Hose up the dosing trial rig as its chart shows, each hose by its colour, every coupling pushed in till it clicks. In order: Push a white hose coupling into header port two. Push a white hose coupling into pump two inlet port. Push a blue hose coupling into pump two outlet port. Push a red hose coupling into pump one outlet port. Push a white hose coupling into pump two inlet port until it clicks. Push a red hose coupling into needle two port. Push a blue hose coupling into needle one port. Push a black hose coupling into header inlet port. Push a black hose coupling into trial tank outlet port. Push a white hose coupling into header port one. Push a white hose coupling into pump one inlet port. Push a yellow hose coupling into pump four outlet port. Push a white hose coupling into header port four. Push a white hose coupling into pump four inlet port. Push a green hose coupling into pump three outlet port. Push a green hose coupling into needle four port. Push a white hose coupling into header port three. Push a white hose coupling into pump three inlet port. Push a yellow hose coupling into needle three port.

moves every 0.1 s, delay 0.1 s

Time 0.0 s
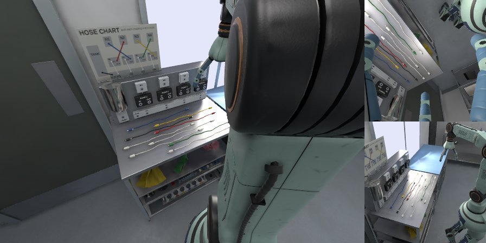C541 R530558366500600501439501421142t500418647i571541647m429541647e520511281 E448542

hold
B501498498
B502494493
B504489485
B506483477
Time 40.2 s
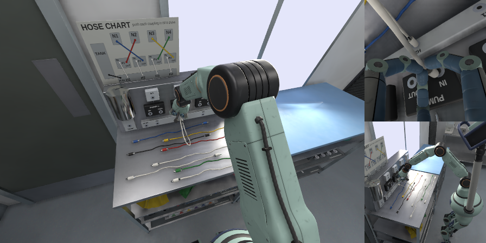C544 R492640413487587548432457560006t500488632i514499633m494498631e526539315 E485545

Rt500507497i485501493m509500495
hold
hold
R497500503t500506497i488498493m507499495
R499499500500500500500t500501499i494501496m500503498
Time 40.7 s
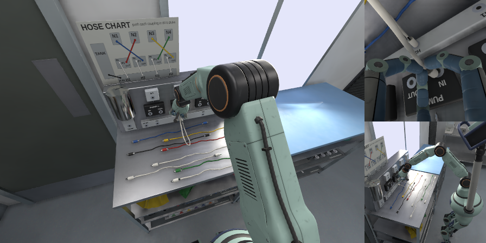C544 R492639413487587548432457560006t500488631i514499633m494498631e526539315 E485545

R501498497495500499500t500494501i503506499m491509501
R502496494489500497500t500490502i505512500m487511502
R504495491484500496500t500489502i504512500m487511502
R504495489482500496500t500494501m493507501
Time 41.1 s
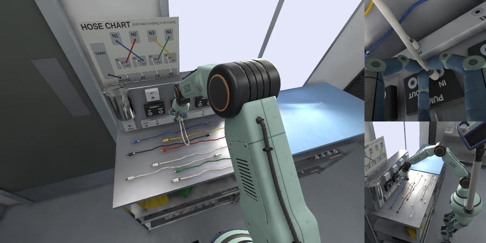C544 R493638409490593535431468565024t500479633i518509633m483508633e526540315 E485545

R503496493488500497500t500499500i501502500
Rm500501500
hold
hold
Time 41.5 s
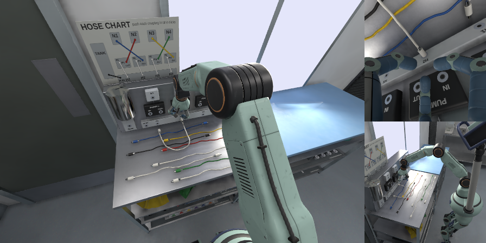C544 R494637407493596525430477568028t500478633i519511633m480511633e526542317 E485545

hold
hold
R499490492498495500500
R496482483497491499500
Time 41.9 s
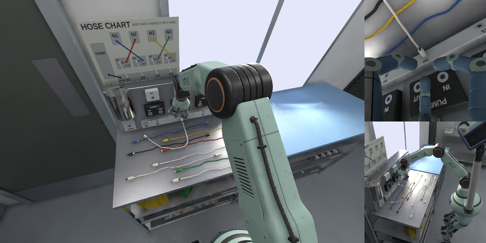C545 R494636406492597524428478566028t500478633i519511633m481511633e526541316 E485545

R487485474496487499500
R476494467495484498500
R464506468495484498500
R457516472495484498500
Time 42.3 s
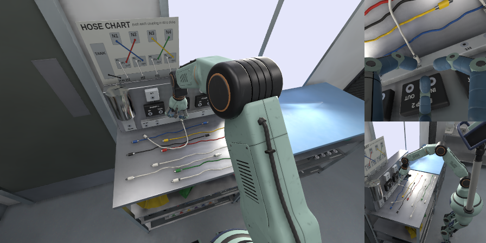C544 R484633393491598516415484550028t500478633i519511633m481511633e523537311 E485545

R453521479496485498500
R449522485497485498500
R448523491497485498500
R450524496498486499500
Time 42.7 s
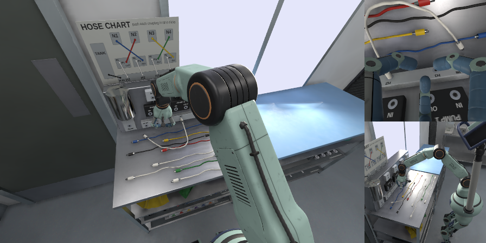C544 R463643386492599509405489530028t500478633i519511633m481511633e512545314 E485545

R456526503499488499500
R462528508499490500500
R471529512499493500500
R480527514500495500500
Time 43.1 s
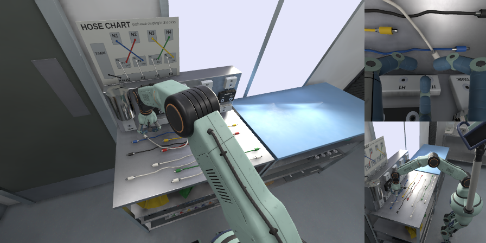C544 R446654388492600506402492516028t500478633i519511633m481511633e501563319 E485545

R488523514
R493518512501499501500
R497511507
hold
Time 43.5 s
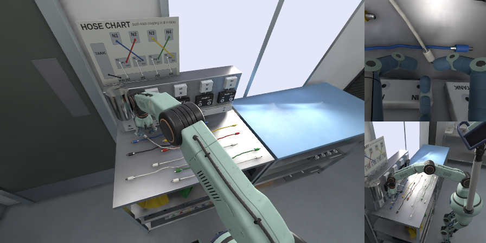C544 R442662393492600506401491513028t500478633i519511633m481511633e498574323 E485545

hold
hold
R506507496500502500500
R510515491500504500500
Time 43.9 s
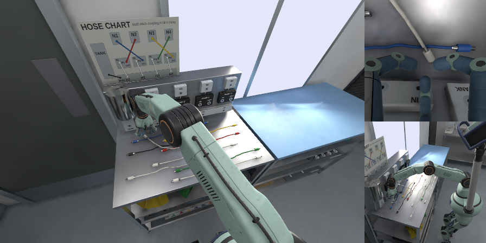C544 R443663392492599506401491514028t500478633i519511633m481511633e498573323 E485545

R510520491500505500500
R507520494501503500500
R504519497
R501514499500501500500
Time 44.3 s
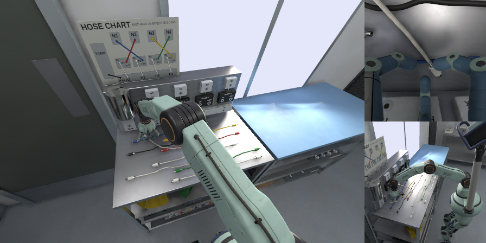C544 R446672389492599507402491518028t500478633i519511633m481511633e499571323 E485545

R500508500
hold
hold
hold
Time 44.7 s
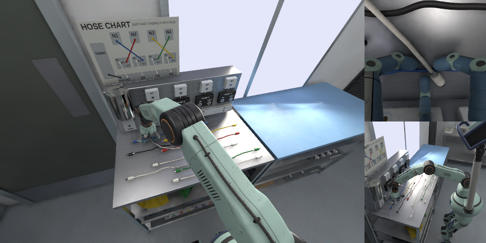C544 R446674389492599507402491519028t500478633i519511633m481511633e498573323 E485545

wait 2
Rt500505500i496497500m505497500
hold
Rt500505500i496497500m505497500
Rt500504500i496498500m505497500
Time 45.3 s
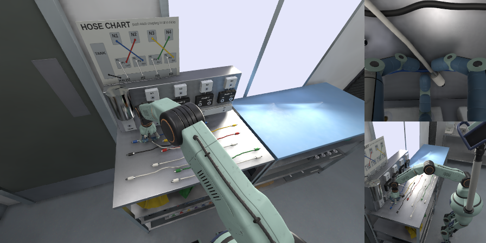C544 R446674389492599507402491519017t500484633i515508633m486508633e498573323 E485545

Rt500504500i496498500m505497500
Rt500504500i496498500m505497500
Rt500505500i495497500m505497500
Rt500505500m505497500
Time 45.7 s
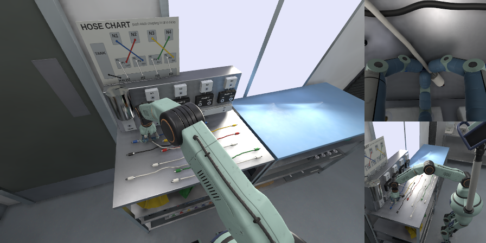C544 R446674389492599507402491519008t500488634i511507634m491505634e498573323 E485545

Rt500505499i495497499m505497499
Rt500506499i499498499m506497499
Rt500502498m506497498
Rm507497498
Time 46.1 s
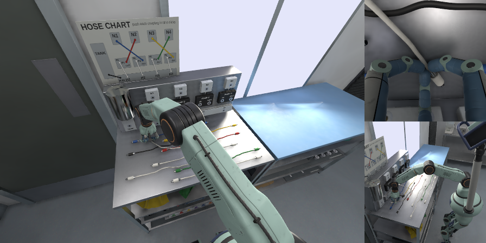C544 R446674389492599507402491519004t500491634i513506635m494503634e498573323 E485545

Rt500502498i496498497m503499497
Rt500505498i493497496m505498496
Rt500505498
Ri493497496m505498496
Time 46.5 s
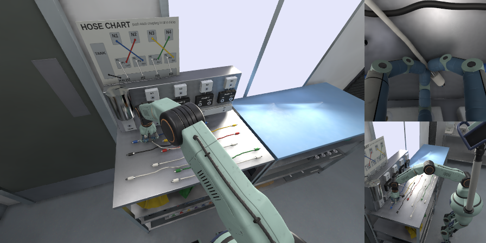C544 R446674389492599507402491519002t500493633i512506634m494502634e498573323 E485545

hold
hold
R500498500
R500495500
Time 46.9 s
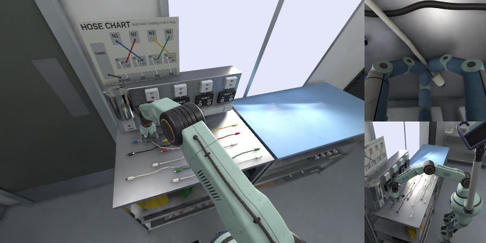C544 R446673389492599507402491519002t500493633i512506634m494502634e498572323 E485545

R500492500
R500489500
R500488500
R500489500
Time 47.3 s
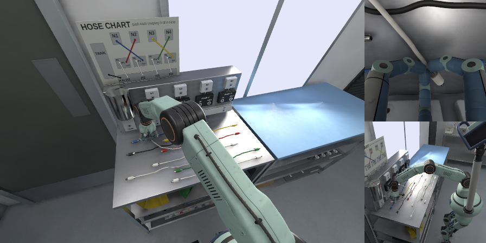C544 R446669389492599507402491519002t500493633i512506634m494502634e499570322 E485545

R500493500
hold
R500499500
hold
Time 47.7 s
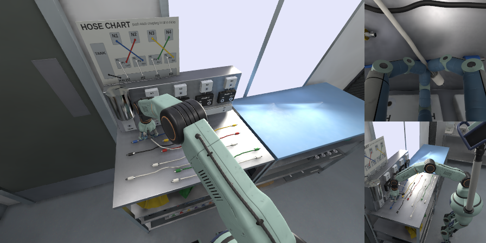C544 R446667389492599507402491519002t500493633i512506634m494502634e499569322 E485545

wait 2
R501490500
R504478500500502500500
R512469499500504500500
R522466498500506500500
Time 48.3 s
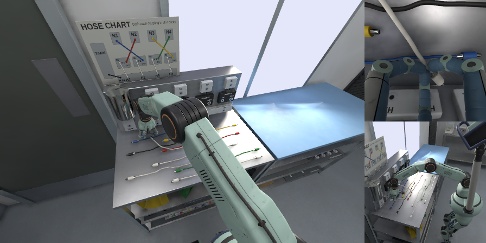C544 R448661389492599507403491521002t500493633i512506634m494502634e502563320 E485545

R534465498501510501500
R543467497502514502500m506498496
R551472498502516502500
R555478499502517501500t500504497i492496495m507497495
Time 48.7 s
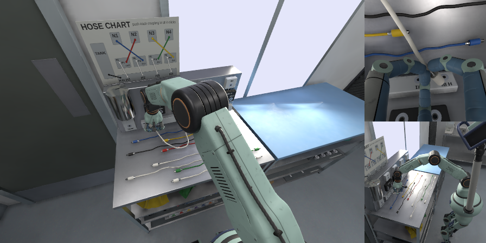C544 R464647388491599511408487537002t500493633i512506634m494502634e513545315 E485545

R554487503502517501500i491496494
R552492508502517501500t500505497i490495494m508496494
R545498515502516500500i491496494m507497494
R536502521502513500500t500504497i492496495m507497495
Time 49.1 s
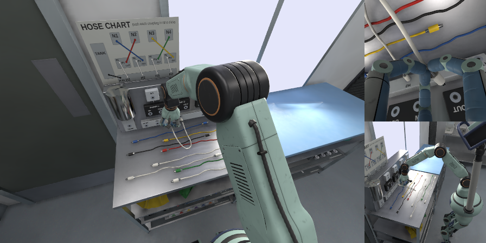C544 R487641391492598517421484559002t500493633i512506634m494502633e524538312 E485545

R521505526502509500500t500503498i493497496m506498496
R508505527501505500500
R501505523
R498504516500501499500
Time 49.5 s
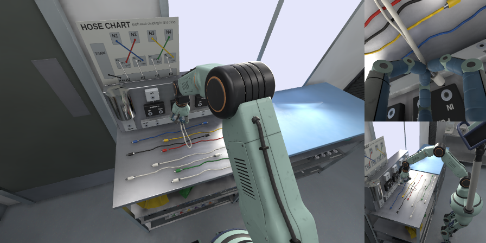C544 R495643403494598519428482567002t500493633i512506634m494502634e525543318 E485545

R498502509
R499500503501500500500
hold
hold
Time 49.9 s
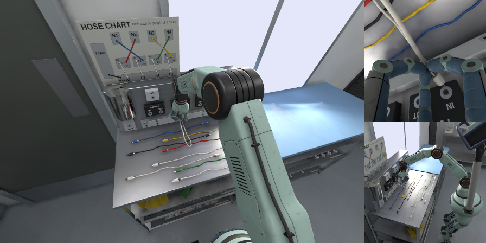C544 R494644405494598520428482567002t500493633i512506634m494502634e525545319 E485545

hold
R500498504
R499496507
R499496509
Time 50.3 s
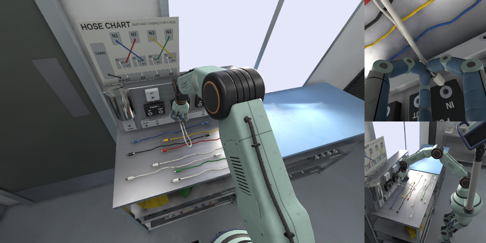C544 R494643406494598520428482567002t500493633i512506634m494502634e525546320 E485545

R500497508
R500499507
R500501506
R500503505
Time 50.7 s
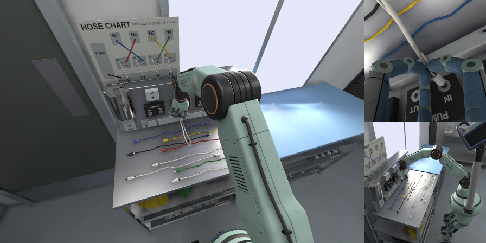C544 R494642409494598520428482567002t500493633i512506634m494502634e524548322 E485545

R499503506
R499501506i493497495
R498500505t500504497i492497494m507497495
R498499504t500505497i491497494
